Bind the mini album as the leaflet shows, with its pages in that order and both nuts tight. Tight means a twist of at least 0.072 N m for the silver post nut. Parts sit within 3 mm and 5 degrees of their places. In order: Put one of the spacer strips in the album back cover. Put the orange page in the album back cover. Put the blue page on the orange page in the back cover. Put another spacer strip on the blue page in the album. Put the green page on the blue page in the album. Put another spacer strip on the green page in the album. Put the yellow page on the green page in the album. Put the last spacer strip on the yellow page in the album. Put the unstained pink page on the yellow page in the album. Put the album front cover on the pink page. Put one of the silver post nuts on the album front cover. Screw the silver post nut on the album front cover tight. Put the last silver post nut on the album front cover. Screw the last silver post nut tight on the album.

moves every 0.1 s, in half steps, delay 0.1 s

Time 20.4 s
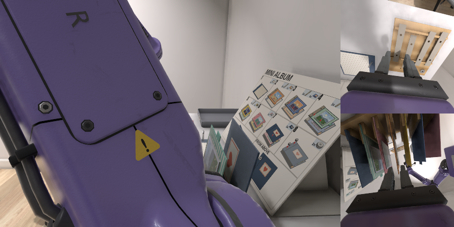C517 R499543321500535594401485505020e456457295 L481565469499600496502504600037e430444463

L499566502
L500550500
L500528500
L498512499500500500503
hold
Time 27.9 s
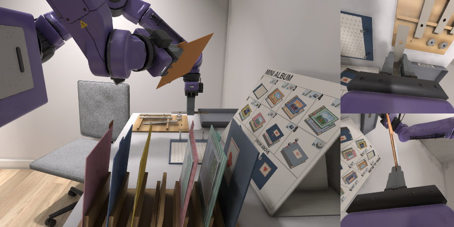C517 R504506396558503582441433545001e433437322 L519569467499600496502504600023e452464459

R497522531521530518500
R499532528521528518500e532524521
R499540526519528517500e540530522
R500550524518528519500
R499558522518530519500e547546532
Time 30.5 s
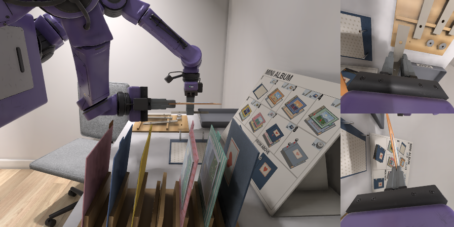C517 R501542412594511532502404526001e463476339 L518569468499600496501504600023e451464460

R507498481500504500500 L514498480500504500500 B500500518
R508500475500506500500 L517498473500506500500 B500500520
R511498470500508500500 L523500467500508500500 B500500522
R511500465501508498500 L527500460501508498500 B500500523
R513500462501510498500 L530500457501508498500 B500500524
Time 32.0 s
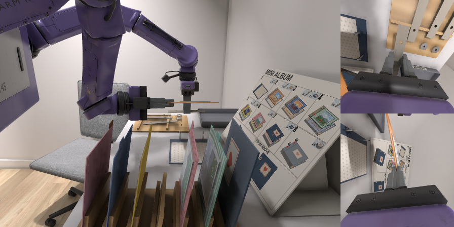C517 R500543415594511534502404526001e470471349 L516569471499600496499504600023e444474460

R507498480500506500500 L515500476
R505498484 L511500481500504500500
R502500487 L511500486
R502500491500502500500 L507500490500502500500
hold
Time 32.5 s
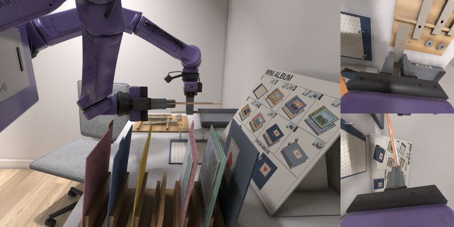C517 R501542412594511531503404526001e470470348 L519569468499600496501504600023e445476458

R501500498
L501498498
hold
hold
L497500500
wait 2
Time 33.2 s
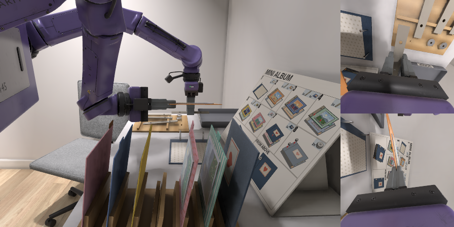C517 R501542411594511531503404526001e470470348 L519569467499600496502504600023e445476458

L500500500
R500502500
Re501496508 L501502498e503496500
Re502492514 Le506490499
Re501486518 Le508484499
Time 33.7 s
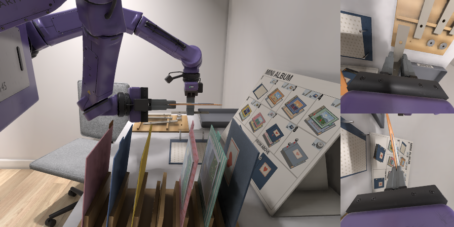C517 R501543411594511531503404526001e470470349 L519569467499600496502504600023e446475458

R498500499e503488520 Le508484499
Re501488518 Le507484500
R498498499e501490516 L500498500e506486499
hold
R500498500 L500498500
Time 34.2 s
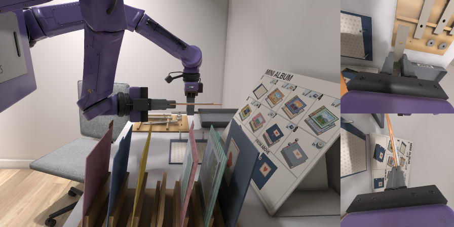C517 R501542411594511531503404526001e470468352 L519569467499600496501504600023e447472457

hold
hold
hold
R500510500
R498524499e510524500
R500542497500500503500
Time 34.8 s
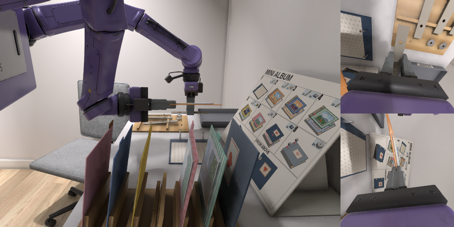C517 R501544411594511531503404526001e471469352 L519569467499600496501504600023e447472457

R502554497e517554498
R505562496500500503500e518562496
R502566497e519568492
R504564495500500503500
R504562495
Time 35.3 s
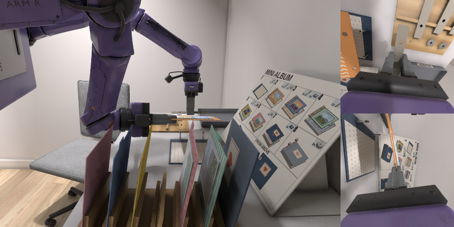C517 R502557411594513531505404526001e474482352 L519569467499600496502504600023e447472457

R504552495500500503500
R500542497
R498526499
hold
hold
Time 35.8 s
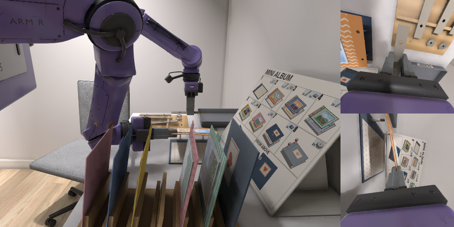C517 R502565410594514531506404526001e474488353 L519569467499600496501504600023e447472457

hold
R498500499
R498502499
R500504500e504510495
R500506500
R500508500e507520488
R500508500
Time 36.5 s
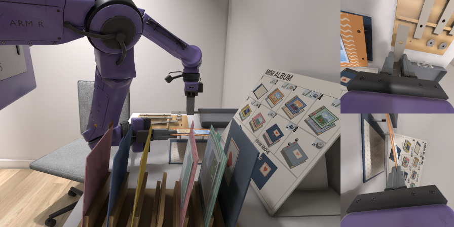C517 R502566410594514531506404526001e475490352 L519569467499600496501504600023e447472457

R500506500
R501504498
R500506500497500500500
hold
R499506502496500499500
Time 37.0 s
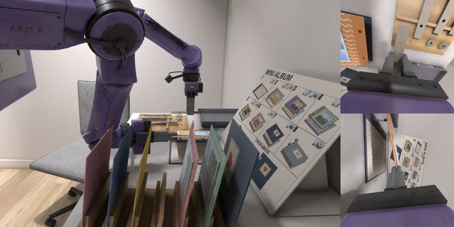C517 R502567410594514530506404527001e475492351 L519569467499600496502504600023e447472457

R499504502497500500500
hold
hold
hold
R500500500500500500514
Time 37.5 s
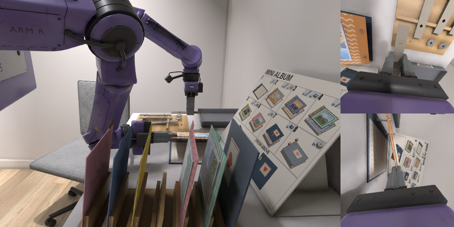C517 R502568410594515530506404528001e475492351 L519569467499600496501504600023e447472457

R500500500500500500511
hold
hold
R498500499500500500516
hold
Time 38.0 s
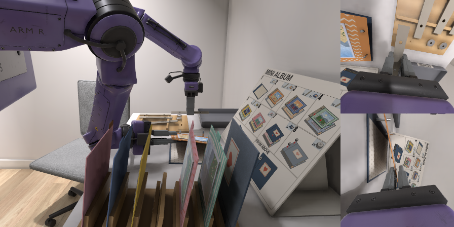C517 R502568410594515530506404528028e475492351 L519569467499600496501504600023e447472457

hold
hold
R500498500500500500517
hold
hold
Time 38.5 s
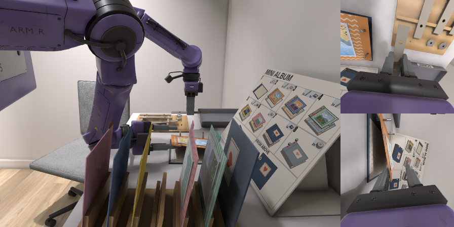C517 R502568410594515530507404528045e475492351 L519569467499600496501504600023e447472457

R500500500
R500500500500500500517
hold
hold
hold
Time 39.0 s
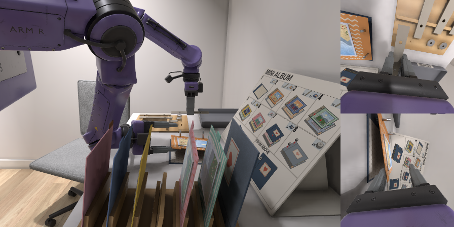C517 R502568410594515530507404528062e475492351 L519569467499600496501504600023e447472457

R500500500500500500516
hold
hold
hold
R500500500500500500512
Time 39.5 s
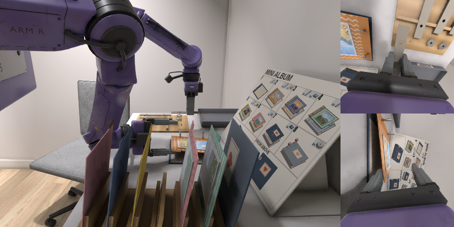C517 R502568410594515530507404528078e475492351 L519569467499600496501504600023e447472457

hold
hold
hold
R498500499
R494500498
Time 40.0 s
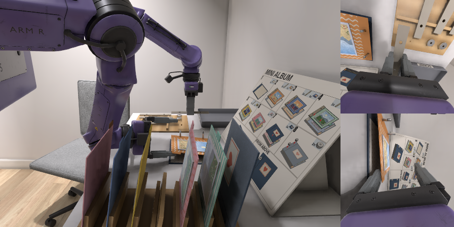C517 R502568410594516530507404528090e475492351 L519569467499600496501504600023e447472457

R488500499e498504503
R483498500
R479498502
R474500501e495508506
R473500503e498512503
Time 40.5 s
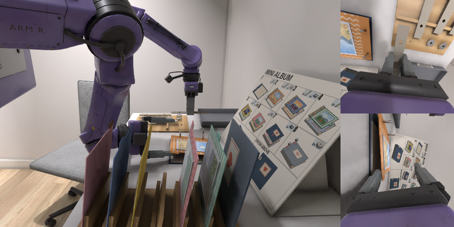C517 R499568410594515530507404528090e474493352 L519569467499600496501504600023e448472457

R472500501e499514502
R477500501
R482498501
R487498500
hold
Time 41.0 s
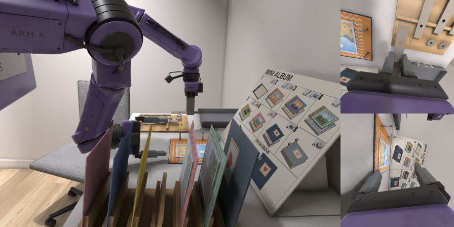C517 R494568411594516530507404528090e474494353 L519569467499600496501504600023e447472457

hold
hold
R500488500500500500493
R500472503500500500479
R501450506
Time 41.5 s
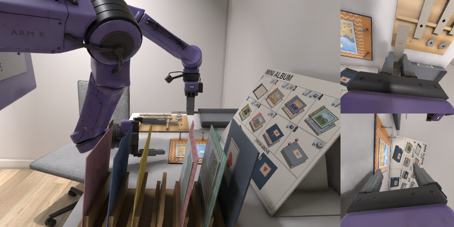C517 R494566411594516530507404529069e474493353 L519569467499600496501504600023e447472457

R500432507501500498485
R501418508e509444482
R504412508498500499493
R514406508
R524400508500500500496
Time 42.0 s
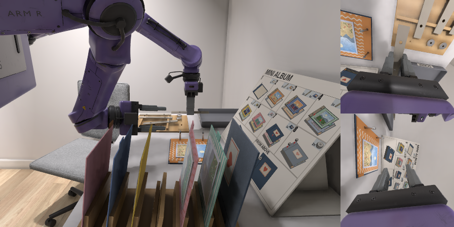C517 R494550412594516530506405529047e476481349 L519569467499600496501504600023e448472457

R538396509501500498500
R546396509500498497496
R550400503495492494500e511450428
R551404495490484490500
R548420483485476484500
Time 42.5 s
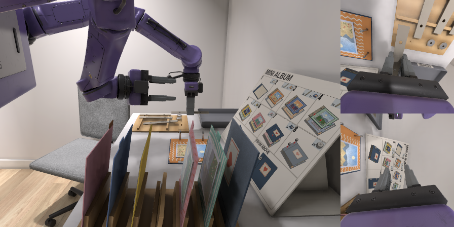C517 R504528414593514533503405531039e479469335 L519569467499600496502504600023e447472457

R542438474482470481496
R535456469480468480500
R533464469480468480500
R530468470480468480500
R531470468480466480497
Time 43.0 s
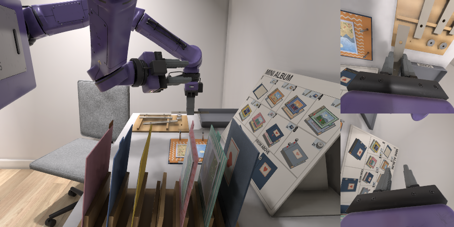C517 R512518408585507552481412543035e479461316 L519569467499600496502504600023e447472457

R529470467480466480507
R529470467480466480500 L500500497
R525470463480468480500 L500502487
R523472459478468479497e470494406 L497504473
R514478451478468479507 L497506458
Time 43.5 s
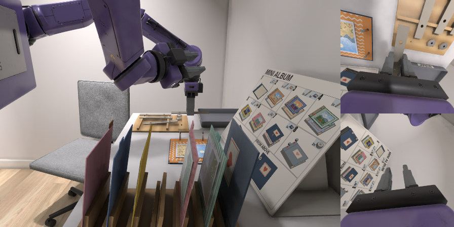C517 R518512400571504571457423548029e474457297 L519569465499600496501504600023e448472457

R509482442478466479500 L496508442
R498486429480466480500 L496510435500502500500
R491488421480466480497 L496510432
R484494414480466480500 L496512432
R481498408480468480497 L497512433
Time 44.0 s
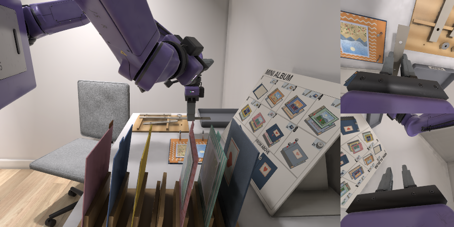C517 R518508385552506585435439545026e464462272 L518571452499600497502503600023e449470450

R482502407480470483500e421558399 L497514440
R485502409482474484500 L500514450
R486500412482474484500 L499516462
R481500411480470483500 L499518472
R477502403479468482497e450410513 L499516482
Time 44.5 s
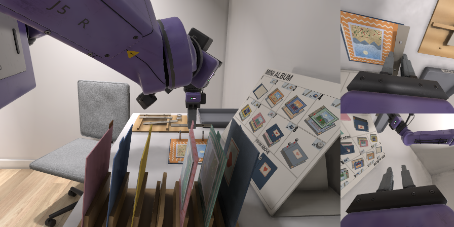C517 R516509365535513593419454537025e448466257 L518575442499600497502503600023e450471445

R473506395479466482507e459394535 L498510489
R474508391479466482500e472394551
R475504389479464482500e485404561
R472504390479464482497e493420562
R467510393479466482507e500436560
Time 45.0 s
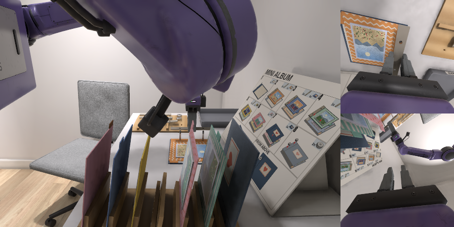C517 R511510341515524596407472522019e442446266 L518576440499600496502504600023e450471444

R457520401482468481500e505450556
R444532414485472484500e509460552
R431544432488478489500e514468548
R423554456493486492500e516476542
R419562475495490496503e523484539
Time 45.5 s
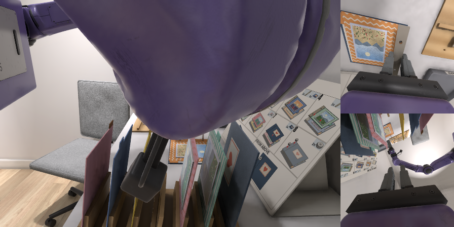C517 R500517323501534594402484507019e443437276 L518576440499600497502503600023e450471444

R418566489e530492537
R421566496500498500496e535498536
R424566498e544506535
R433568500e552516534
R446572505e562530531
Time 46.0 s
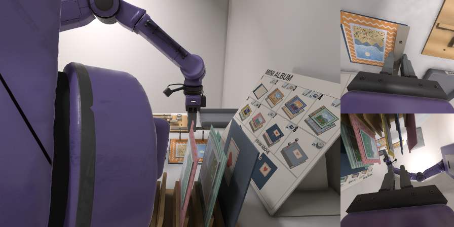C517 R483532322500535594401485506018e451437284 L518576440499600497502503600023e450471444

R463572510
R479562512
R490544510
R496524505
R498510503
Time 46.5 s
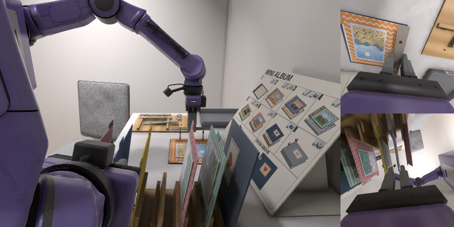C517 R478544324500534594401485505018e459444284 L518576440499600497502503600023e450471444

hold
hold
hold
R498502509 L500502500
R497504518 L503506500500502500500
R497508528 L503508500
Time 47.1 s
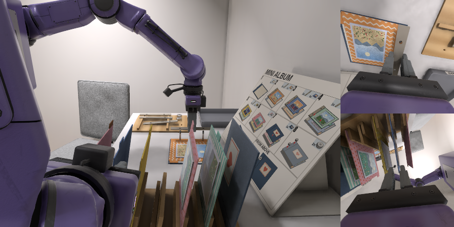C517 R478544324500535594401485505018e460445285 L518576440499600497502503600023e450472444

R497510530 L503510500
R499510532 L500510500
R498510526 L500512500
R498506519 L500512500
R498502509500500500482 L500512500
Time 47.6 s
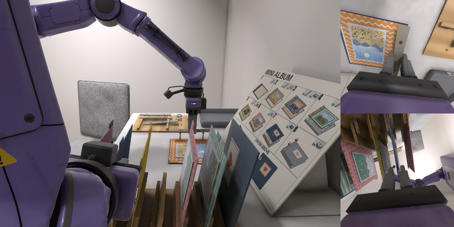C517 R477546330500535594401485505018e462446286 L518578440499600497503504600023e451474444

L500512500
R500500500 L500516500
L500518500
L500520500
L500520500
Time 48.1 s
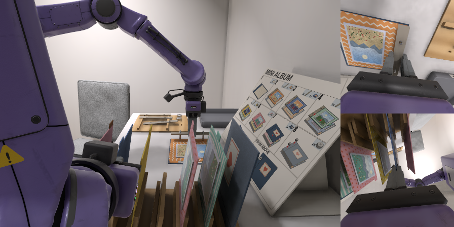C517 R477547331500535594401485505001e462446286 L518582440499600497503503600023e452477444

L500518500
L500518500
L500516500
L500512500
L500506500
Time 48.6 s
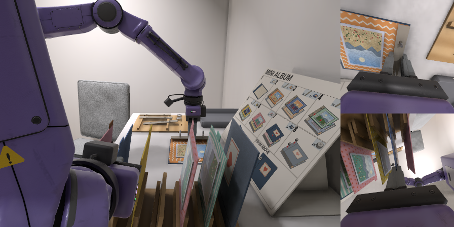C517 R477547331499535594401485505001e462446286 L518586440499600496503504600023e452480444

hold
hold
L500500500500500500514
L500500500500500500511
hold
hold
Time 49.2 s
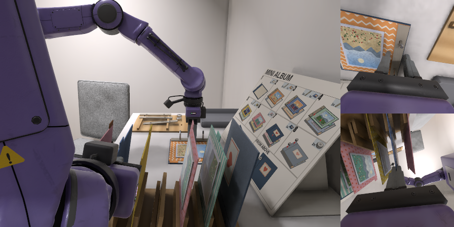C517 R477547331499535594401485505001e462446286 L518586440499600497503503600034e452480444

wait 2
L500498500
L500488500
L500474500500500500504
L501454498
L497438500
L489432512
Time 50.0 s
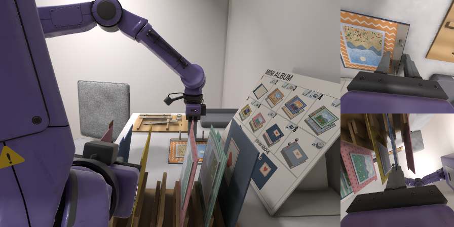C517 R477547331499535594401485505001e462446286 L519581440499600497503503600038e451475444

L477436531
L462456554500500497500
L449476572
L439492582499500494503
L437498585
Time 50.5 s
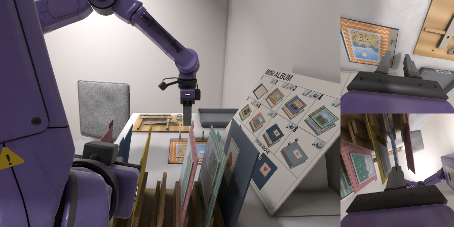C517 R477547331499535594401485505001e462446286 L512571449501600497503503600038e445461451

L434500586499500494495
L434500586501500496500
L436500587501500496500
L437498585501500496500
L440502585499500494500
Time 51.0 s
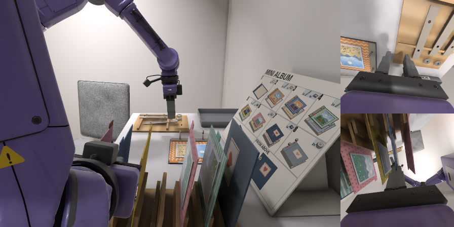C517 R477547331499535594401485505001e462446286 L498571467505600496503503600036e437453462

L443510577
L456528562500500497500
L471544543
L488552523
L497552510
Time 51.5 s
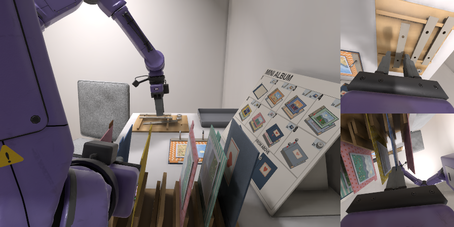C517 R477547331500535594401485505001e462446286 L488576481508600496504504600036e433455471

L503546502
L503538500
L501524498
L501512498
hold
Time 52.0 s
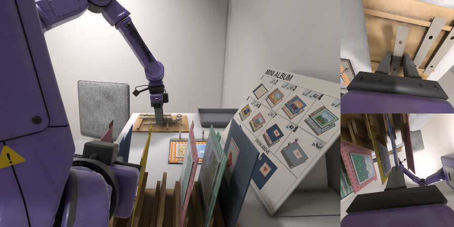C517 R477547331499535594401485505001e462446286 L488584482508600496504504600036e436460472

hold
hold
L500500500500500500464
hold
hold
hold
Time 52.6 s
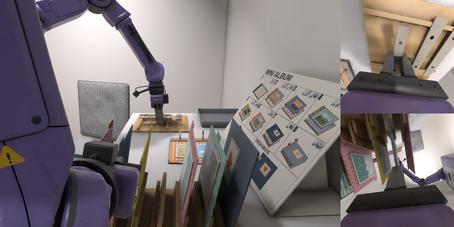C517 R477547331499535594401485505001e462446286 L488584481508600496504504600023e436460471

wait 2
R503488500 L499488502
R504478501 L499476502
R507464500 L500464500
R507460500 L504460498
R508454499 L513458492
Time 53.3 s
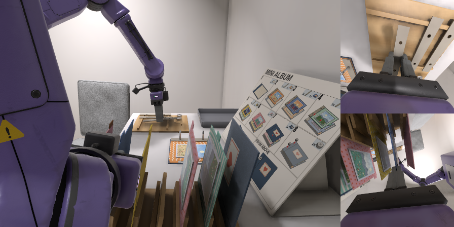C517 R478542331499535594401485505001e459442288 L488580482508600496504503600023e434457471

R508450499 L525458486
R512440501 L546464479500500503500
R512428504e467452551 L561474471501498506500
R515418504e466450567 L572484466500498507500
R516414505e466452579 L575488463500498507500
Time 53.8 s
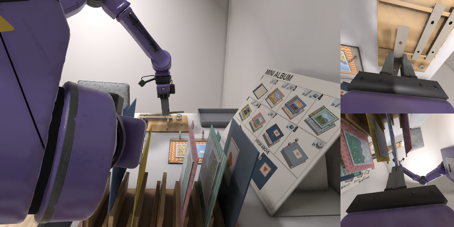C517 R480528331500535594401485505001e452432297 L498572477505600497503503600023e437457466

R517412508e461458573 L575488463501500506500
R517410508e458464573 L573486462501500506500
R515412506 L573486462501500506500
R513418502e459474552 L569488464
R512434501e470482540 L557490470500500503500
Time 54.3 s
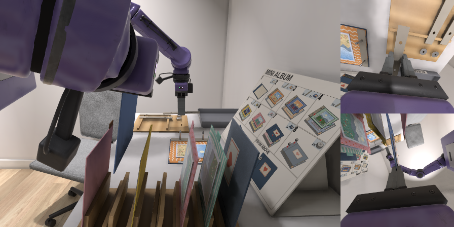C517 R484510332500535594401485506001e443424311 L513570469500600497502503600023e445467459

R507452500 L542492477500500503500
R504474501 L525496486
hold
hold
hold
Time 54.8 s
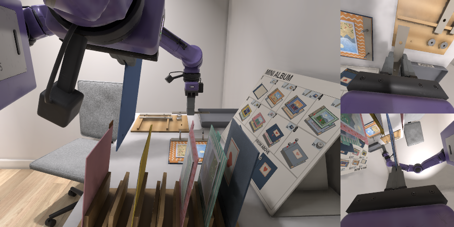C517 R485504332500535594401485505001e440423315 L519569466499600497502503600023e448472456

hold
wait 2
R503496512
R508494526502502501500
R513492552e503502550
R521492573503504502500
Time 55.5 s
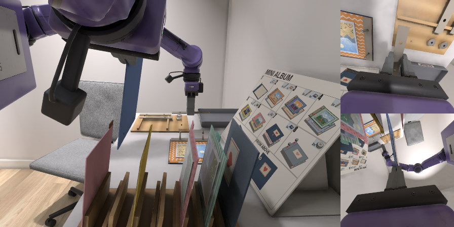C517 R486503335500534594401485506001e440423318 L519569466499600497502503600023e448472456

R526490592505506504500
R531488603505506504500
R532486608505506504500
R532488608506508505500e483512567
R533490609507512508500e481504538
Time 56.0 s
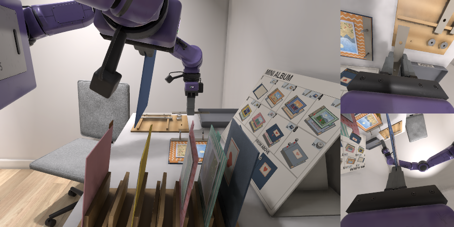C517 R491501355502532595402482508001e439425335 L519569466499600497502503600023e448472456

R536490606510516510500e484498511
R536494596513520512500e492496497
R535500583516526515500e503498490
R531504565520528517500e509498484
R527506550520530517500e512498481
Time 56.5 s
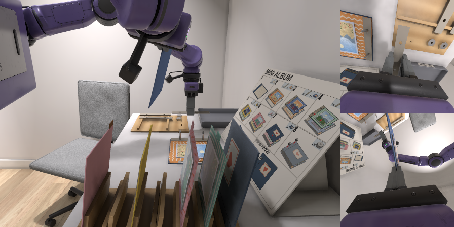C517 R498500376512525596406473519001e438425336 L519569466499600497502503600023e448472456

R525508541520530517500e514500481
R524508535518530519500
R522510534518530519500
R524510535518528519500e515508504
R523512537520528517500e520506490
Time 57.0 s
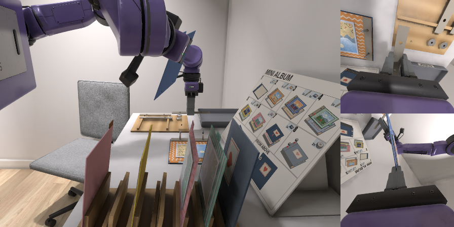C517 R503502385530514594416457533001e440426336 L519569466499600497502503600023e448472456

R523512537520528517500
R522514534518530519500e516510505
R522512534518530519500e520510503
R524512535518530519500e526510492
R524512535518530519500
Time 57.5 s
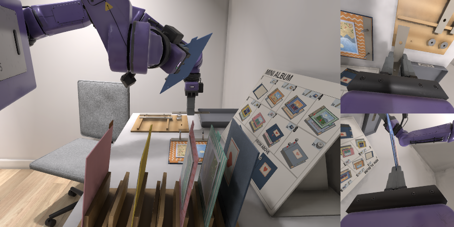C517 R508505394548507587431441543001e445428335 L519569466499600497502503600023e448472456

R523514532518528519500
R517516530518528516500
R511520528518528516500
R505524526520528517500
R499530524518528519500e529524511
